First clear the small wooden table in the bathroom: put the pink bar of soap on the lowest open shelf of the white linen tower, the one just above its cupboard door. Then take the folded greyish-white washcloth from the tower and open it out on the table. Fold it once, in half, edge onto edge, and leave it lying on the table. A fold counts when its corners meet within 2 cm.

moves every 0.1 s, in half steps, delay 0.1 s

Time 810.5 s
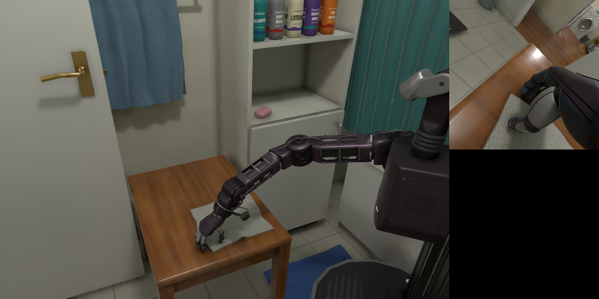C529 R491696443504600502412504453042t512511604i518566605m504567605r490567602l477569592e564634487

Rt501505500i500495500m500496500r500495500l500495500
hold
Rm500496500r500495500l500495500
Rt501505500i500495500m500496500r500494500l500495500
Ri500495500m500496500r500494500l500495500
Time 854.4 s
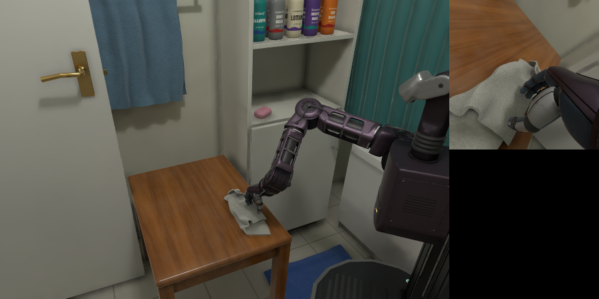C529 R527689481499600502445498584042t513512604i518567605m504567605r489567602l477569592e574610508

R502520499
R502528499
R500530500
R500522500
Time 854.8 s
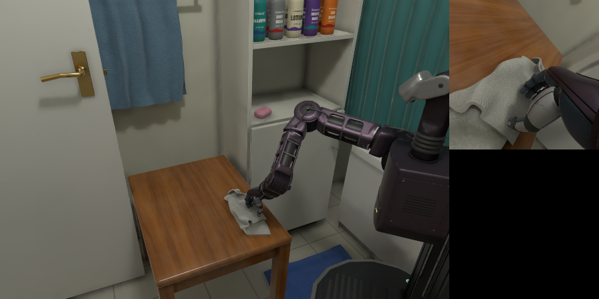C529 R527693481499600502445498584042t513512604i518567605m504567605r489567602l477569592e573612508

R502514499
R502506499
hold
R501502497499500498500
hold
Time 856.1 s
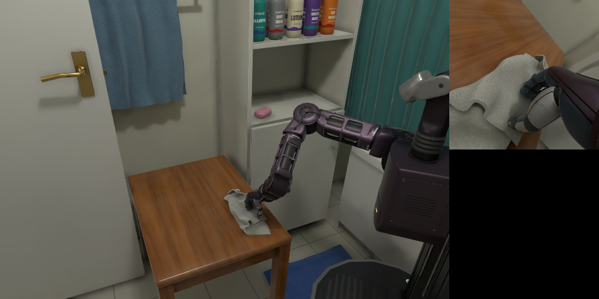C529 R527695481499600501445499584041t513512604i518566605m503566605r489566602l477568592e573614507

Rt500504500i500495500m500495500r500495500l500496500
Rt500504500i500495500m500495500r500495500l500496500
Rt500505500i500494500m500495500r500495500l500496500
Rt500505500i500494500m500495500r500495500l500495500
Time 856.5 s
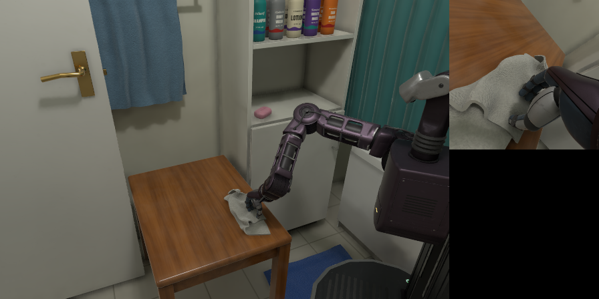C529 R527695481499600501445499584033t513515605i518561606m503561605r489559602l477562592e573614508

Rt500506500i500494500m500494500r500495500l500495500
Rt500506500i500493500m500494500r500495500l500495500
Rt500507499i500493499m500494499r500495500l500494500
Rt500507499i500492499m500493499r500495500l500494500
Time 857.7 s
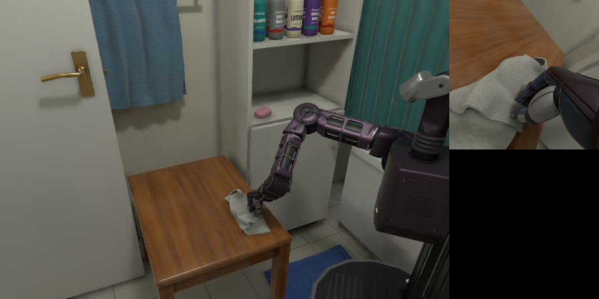C529 R527695481499600501445499584008t513524605i518544606m503545606r490540603l476541592e573614507

Rt500510498i499496499m500497499
Rt500516497i499494498m501497498
Rt501520494i499492497m501496497
Rt501519494
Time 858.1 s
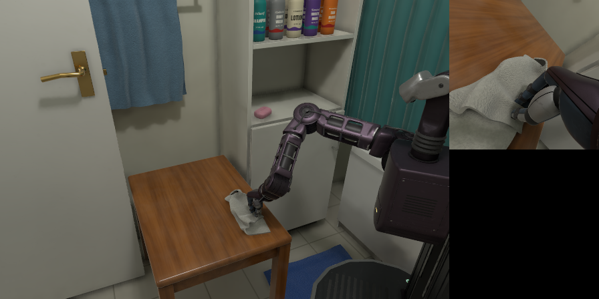C529 R527695481499600501445499584005t513525606i517542605m503543606r490538602l477540592e573614508

Rt501519494
hold
Rm500495498
hold
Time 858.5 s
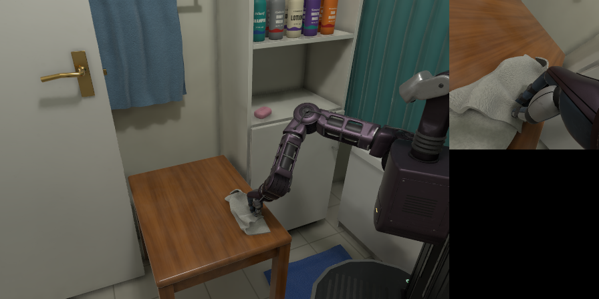C529 R527695481499600501445499584004t513526605i517542605m503543606r490538603l477540592e573614508

hold
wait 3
R503488492503504503500e493484484
R506476484506508504500e489466470
R508476474506512504500e483464457
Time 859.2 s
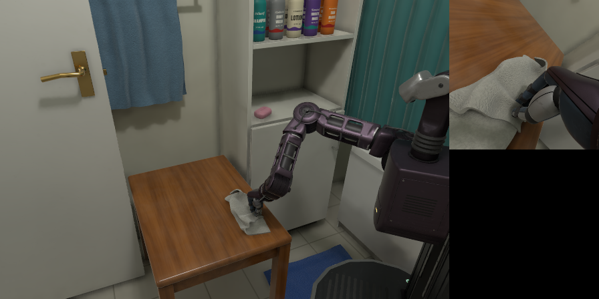C529 R528693480498600503447496585003t513527605i517542605m503542606r490538603l477540592e572611505

R508484468503514503500e481472454
R508492464502514499500e480480452
R507498462500514500500e482484451
R508506464499512498500e484490455
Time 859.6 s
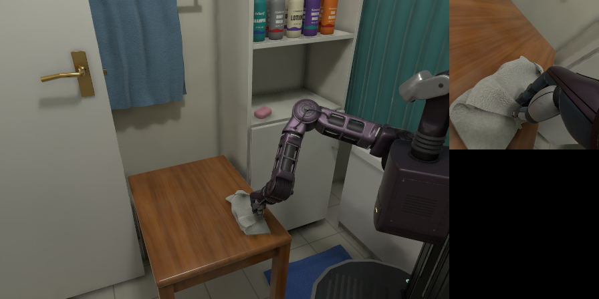C529 R529691474498600505454495589003t513527605i517542605m503542606r490538602l477540592e569607498

R508512468497508499500i500492497e487490456
R504512479497504499500
R502506490
hold
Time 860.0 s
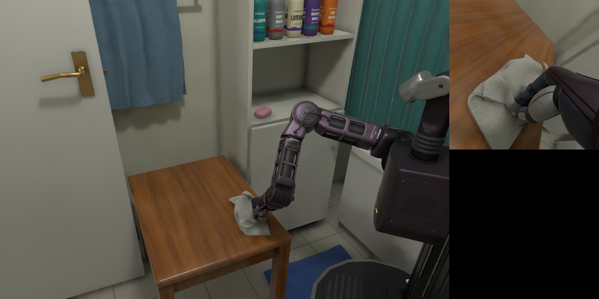C529 R530693469498600504459496591003t513526605i518542605m503542606r490538602l477540592e566605490

hold
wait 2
R500484496502498499500e502480490
R501468493503494501500e505464487
R501460488505490502500
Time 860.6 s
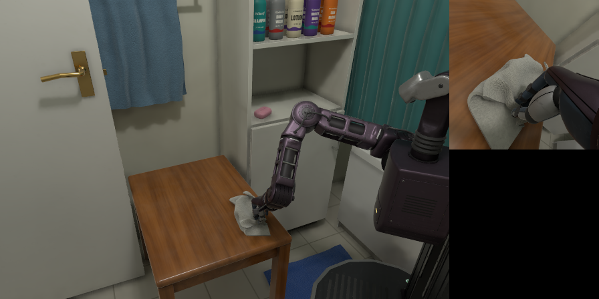C529 R530692469499600504459496591003t513526605i518542605m503542606r490538602l477540592e566604489

R501462488506490504500
R501468487508490503500
R501474488506490504500e504490498
R502486490e502500504
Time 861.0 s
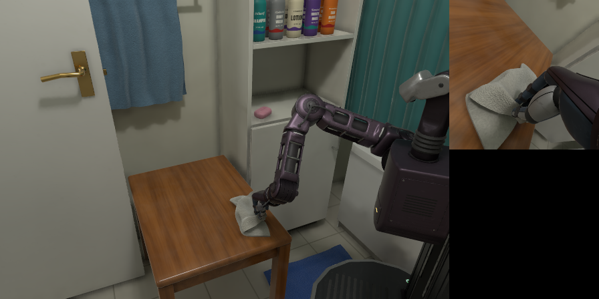C529 R530685467496600507453492588003t513527605i518542605m503542606r490538602l477540592e567598487

R501494497
hold
hold
hold
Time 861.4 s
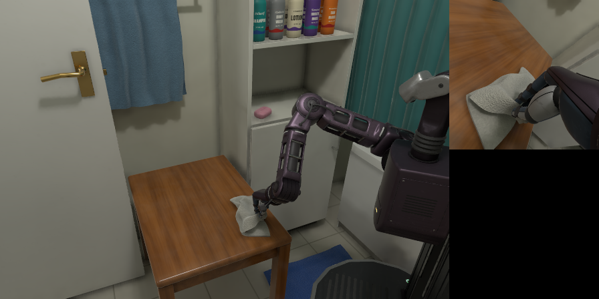C529 R530683466495600509450490586003t513527605i518542605m503542606r490538602l477540592e568598487

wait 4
R488490492502484499500
R476480485502470499500e506478495
R469474479500462500500e510470493
R467474480500460500500
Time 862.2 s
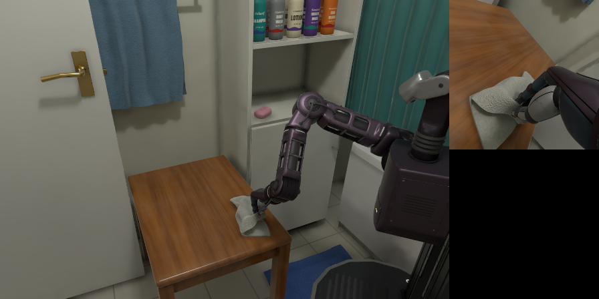C529 R528681465495599509442490581003t514527605i518542605m503542606r490538602l477540592e568596487

R467476480501460502500
R464478479501458502500
R462486478499458503500e503510527
R460494479499458503500e499534542
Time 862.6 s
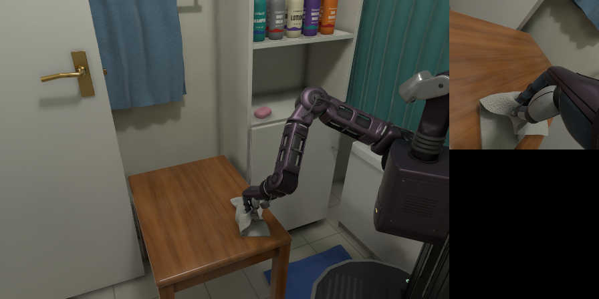C529 R521677461492599507422489562002t514527605i518542605m503542606r490538602l477540592e570592488

R459502481501460502500e497550547
R459504483501460502500e497556543
R459504481502460504500e500554539
R459504481500460504500e500554535
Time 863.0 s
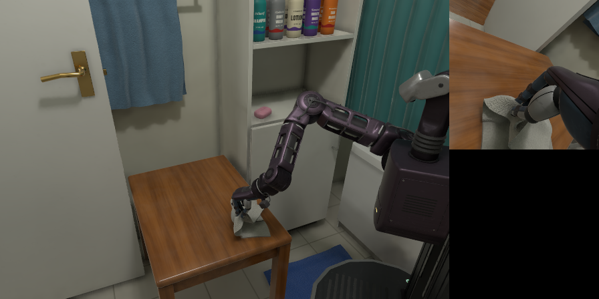C529 R512676457490599505408489538002t515527605i518542606m503542606r490538602l477540592e570600496

R459508481500460504500e499544522
R459514481499460503500
R461522481499462503500
R459526481501464502500e491536495
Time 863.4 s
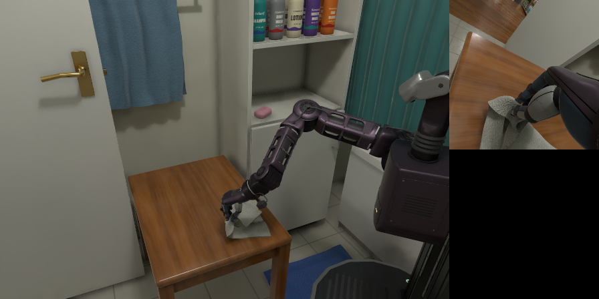C529 R504678454487599502402487511002t516527605i518542606m503541606r490538602l477540592e569609500

R459532481500464500500e491546495
R458534480500466500500e491544489
R458536480498468501500e486548480
R459536481498472501500e487550477
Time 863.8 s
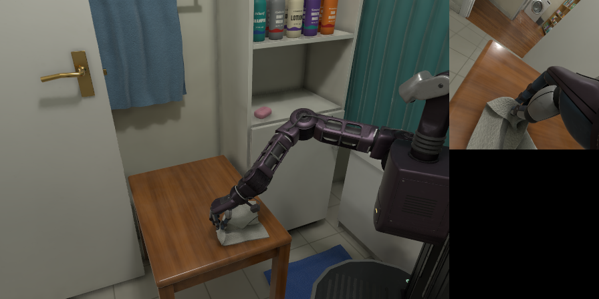C529 R495684450487599499402487487002t516527605i518542606m503541605r490538602l477540592e567616498

R462536484498476501500
R467532486501482502500
R478520490501490502500
R491508495
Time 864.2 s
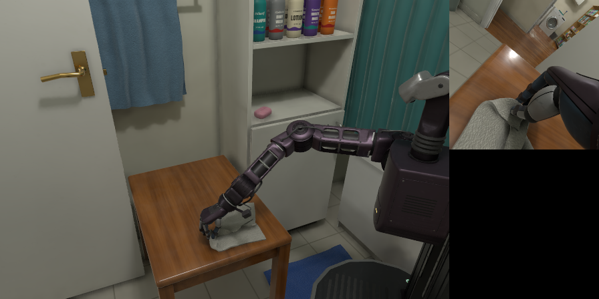C529 R488691447487599496405487470002t517527605i518542606m503541605r490538602l477540592e565624492

hold
hold
hold
Rt497514496i499494498m500499499r499503500l499503500
Rt496501499i500508501m500512501r498512502l497512502
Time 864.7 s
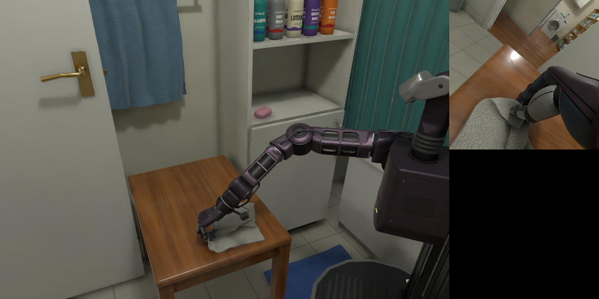C529 R486692446487599496406486469002t517527605i518543606m503541605r490538602l477540592e564626491

Rt496486499i500520501m500525501r499526502l499527501
Rt497480499i500525499m501526500r499526500l501527499
Rt499480499i500521498m501516499r501517499
Rt500490500m500508499r501508498l501509498
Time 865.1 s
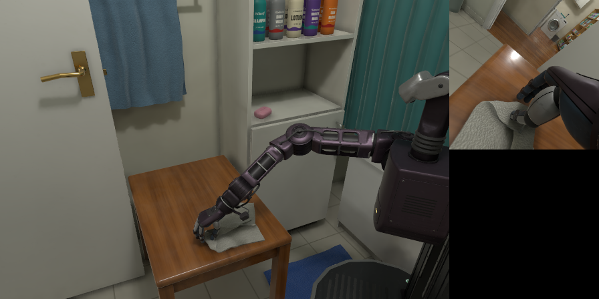C529 R486693446487599496406486469031t513517605i518559607m503563606r488561604l475563594e564626491

Rt500497500r501505499l501504499
Ri500501500
hold
Rr500501500
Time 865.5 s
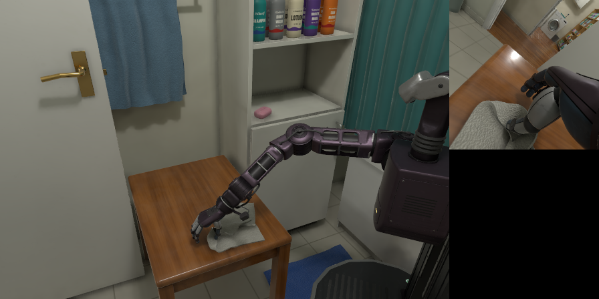C529 R486693446487599496406486469050t513508605i518571606m503570605r489570602l477572592e564626491

hold
hold
R503500501500498500500
R505498502499496503500
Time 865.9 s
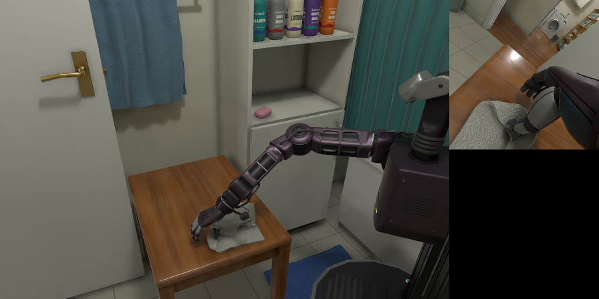C529 R486693446487599496406486469050t513508605i518571606m503571605r489571602l477572591e564626491

R508498503498494505500
R510496502498492505500
R510498502499492503500
R510498502499494503500
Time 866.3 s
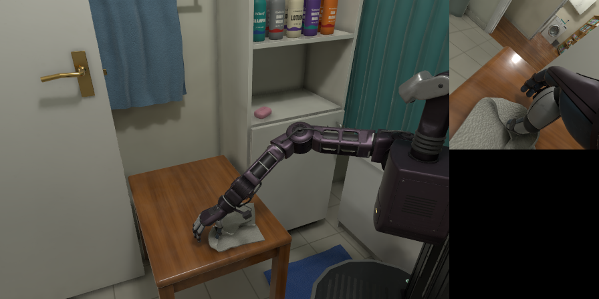C529 R488692447485599494408484465050t513508605i518571606m503571605r489571602l477572591e565626494

R510498502497494503500
R508498503498494505500
R508498503498492505500
R510498502497492503500
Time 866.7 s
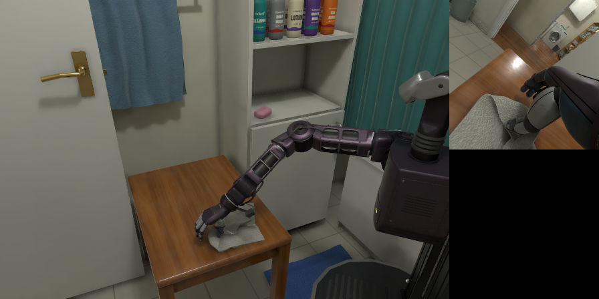C529 R489692448482598492410481461050t513508605i518571606m503571605r489571602l477572591e567626497

R511498504499494503500
R510496502499494503500
R507498501499494503500
hold
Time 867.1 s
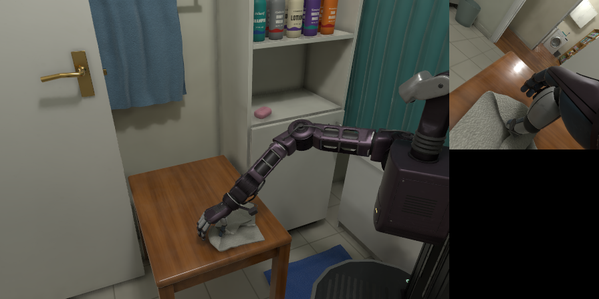C529 R491691448480598490412478457050t513508605i518571606m503571605r489571602l477572591e568626500

hold
hold
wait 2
R505484496498504505500t500488500i500512500m500512500r500513500l500510497
R511474491497506508500t500481499i500516500m500519500r500516500l500515494
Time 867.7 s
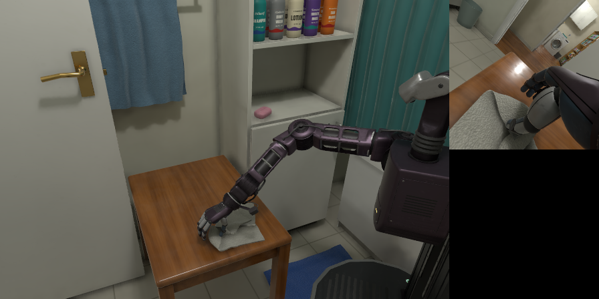C529 R491691448480597490413478457051t513508605i518571606m503571605r489571602l477573591e568626500

R521476488496508511500i500513499l500512495
R524490485496506511500i500507498r500508499l500506497
R519506485494506511500i500503499
R512516483494504511500r500503500
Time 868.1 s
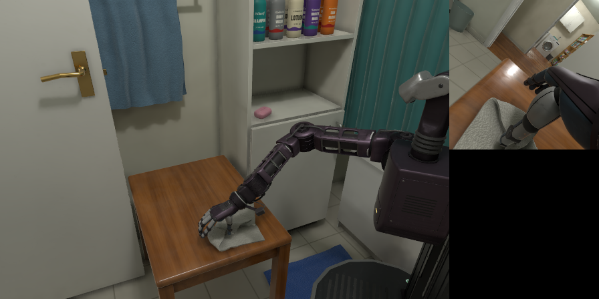C529 R495688446473595488413470462080t513490603i518587605m503589605r489588602l477587586e571631506

R506516489
hold
hold
hold
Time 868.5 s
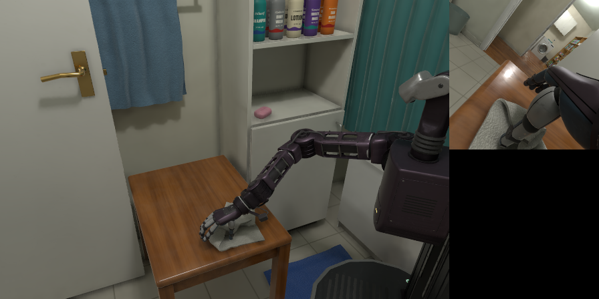C529 R495690444468594487413466464080t513489603i518587605m503589605r489590602l477587586e573638507

R490504498
R479508496501498502500
R474508496
R474504496
R474500496498498501500
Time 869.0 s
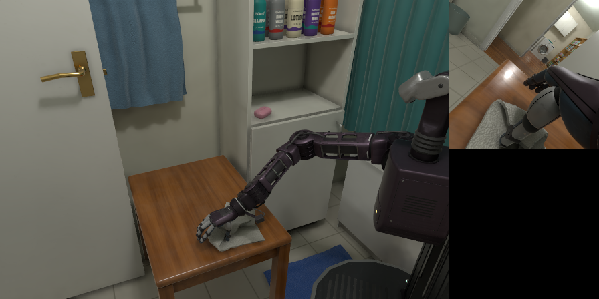C529 R492692444468594487414465463080t513489603i518587605m503589605r489590602l477587586e572638504

R472498497499496503500
R473496494498496505500
R474494492498498505500
R477492488498498505500
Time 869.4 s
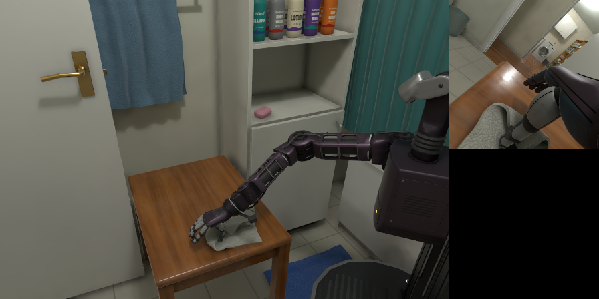C529 R487691444467593485415464461080t513489603i518587605m503589605r489590602l477587586e569637500

R478488486499496507500
R477486482497496508500
R476482480495496509500
R475484478494498511500
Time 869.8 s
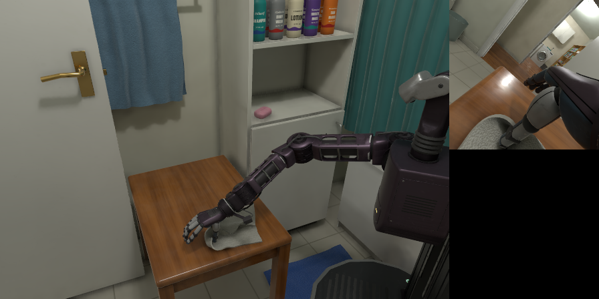C529 R482690441464592483418460460080t513489603i518587605m503589605r489590602l477587586e567637496

R475486478494500511500
R474492477496500511500
R474494477495500509500
R473500475497500508500e495526459
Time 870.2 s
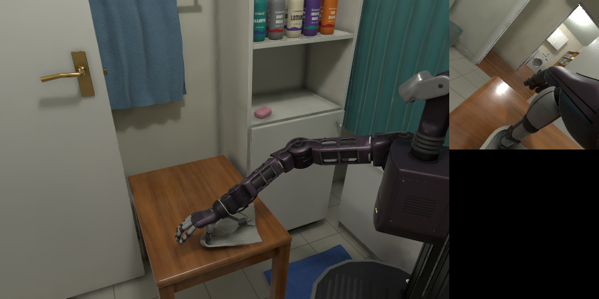C529 R476687437458588479421453461080t513489603i518587605m503589605r489590602l477587586e566639491

R475502478497500508500e495526459
R484502483
R493500494
hold
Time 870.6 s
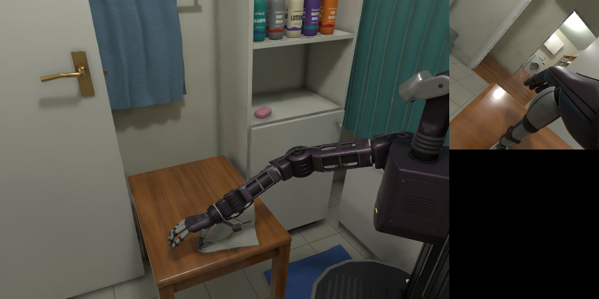C529 R471687433454586477423448462080t513489603i518587605m503589605r489590602l477587586e565643483

hold
hold
hold
R500484496502502499500
R503468497503502497500e498484510
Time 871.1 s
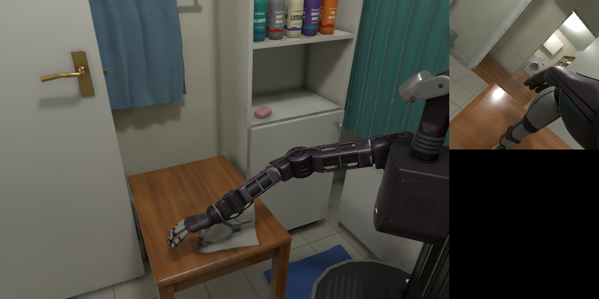C529 R471687433454586477423448462080t513489603i518587605m503589605r489590602l477587586e565643483

R516456502504504489500e499470527
R533456514506506484500e503458545
R553470524509508481500
R568488535510508478500
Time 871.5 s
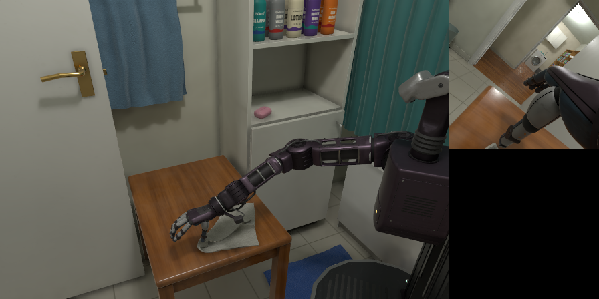C529 R477679435461590483417457463080t513489603i518587605m503589605r489590602l477587586e566636491

R577500540509508476500
R577504540510508474500
R576506538510508474500
R576506536509508476500
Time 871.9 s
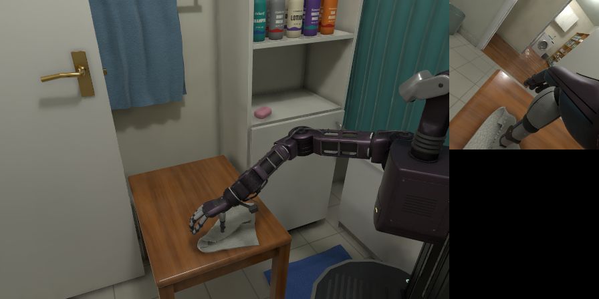C529 R490679442473596489410471466080t513489603i518587605m503589605r489590602l477587586e569632501

R568504533508508479500
R554504526507506481500
R531502515
hold
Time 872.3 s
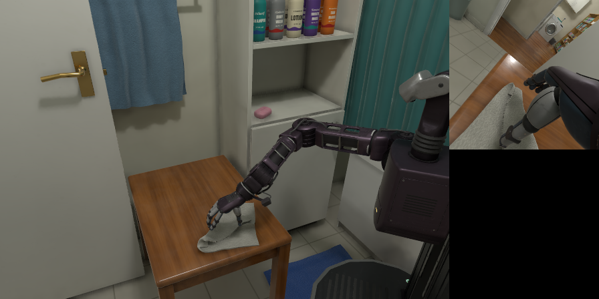C529 R503680448486599495406485469080t513489603i518587605m503589605r489590602l477587586e573628509

hold
hold
R512504526502510495500t500517502i500489501m500488500r500488500l500492504
R522510554503520492500
R529512570502524490500t500514501i500490500m500489500r500489499
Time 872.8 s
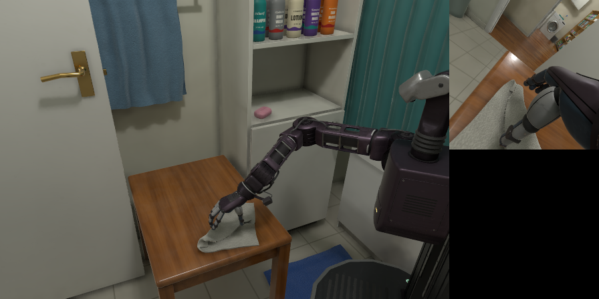C529 R504681450488599496405487471080t513493604i518585606m503586606r489587603l477586587e574627510

R531514574502526490500t500509499i500492499m500488500r500489500l500492503
R531514574502526490500t500503500i500491500m500489500r500489500l500489502
R529512570502526490500t500505500i500497500m500495500r500495500
R525510561502522490500t499500500r500497500
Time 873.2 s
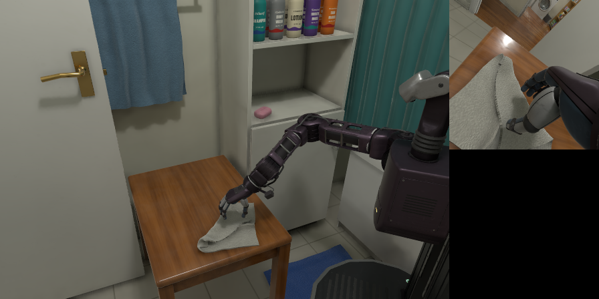C529 R510683465493600499401493488049t513509605i518570606m503570606r489571602l477574592e580627518

R520508550503516492500t500505500i500499500m500500499r500498500
R512504527502510495500t500502500i500497500m500498500
R504502509t500503500i500498500m500498500
Rt500500499m500500501
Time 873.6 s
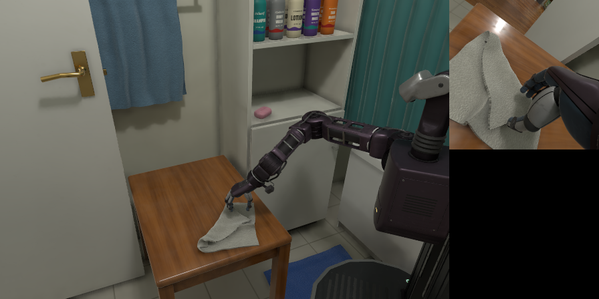C529 R514685475499600500400499500043t513512605i518568606m503568605r489567602l477569592e585627523

Ri500499500m500499500
Rt500499500
R498510496500502500500
R494530492501506502500
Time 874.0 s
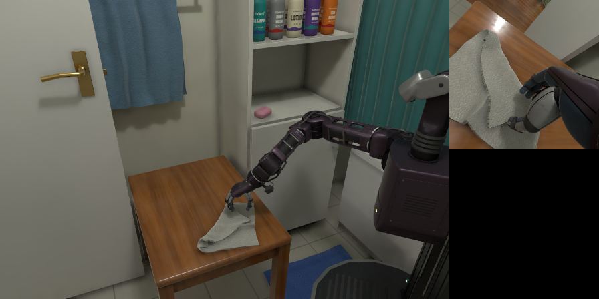C529 R514686475499600500400499500042t513512604i518567606m503567605r489567602l477569592e585627523

R491546489499508503500
R492548488499508503500
R494536492500506500500
R498520495
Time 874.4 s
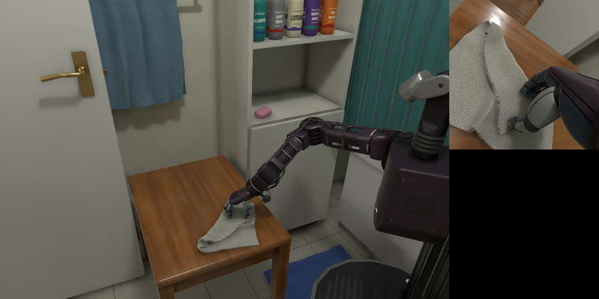C529 R513694474498600500400498505042t513512605i518567606m503567605r489567602l477569592e583633520

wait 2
Rt501501500m500501500
Rt501502500i500501499
R501502497
hold
Rt501502500
Rm501501501
Ri501500501
Rt501506500i500496501m500496501r500495500l500494500
Rm500495500
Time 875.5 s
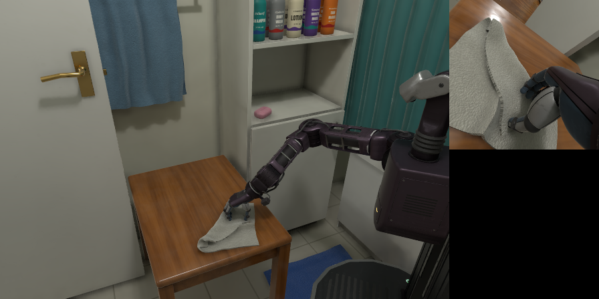C529 R512695473498600500400498506042t512511604i518567605m504566606r489567602l477569592e582634519

Ri500495500m500494500r500495500l500494500
Rt500505500i500494500m500494500r500495500l500494500
R502502499i500494500m500494500r500495500l500494500
Rt500505500i500494500m500494500r500495500l500495500
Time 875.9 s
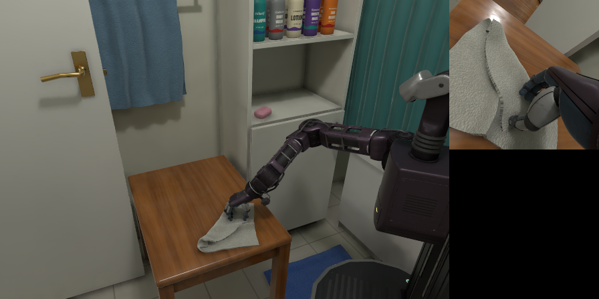C529 R512695473498600500400498506035t512514605i518562606m503562606r489561602l476561592e582634519

Rt501506499i500493499m500493499r500495500l500495500
Ri500493499m500493499r500495500l500495500
Rt501507500i500493500m500493499r500494500l501495500
Rm500493499r500494500l501495500
